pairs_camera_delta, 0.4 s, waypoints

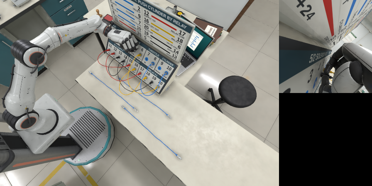R -41 -287 883, 47 65 60, 79 1 -62, 0, tips 24 54 154, 26 80 157, 9 64 89, -14 61 79, -31 60 72. Base. Camera 892, -5 -35 -93

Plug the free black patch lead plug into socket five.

position x=+3 y=-2 z=+5 rotation rx=-0.2 ry=-0.1 rz=-0.2 thumb thumb_x=+5 thumb_y=+23 thumb_z=-13 index index_x=+5 index_y=-23 index_z=-15 middle middle_x=+0 middle_y=+0 middle_z=+0 ring ring_x=+0 ring_y=+0 ring_z=+0 little little_x=+1 little_y=+0 little_z=+0 | base forward=+1 left=+0 turn_left=+0.0
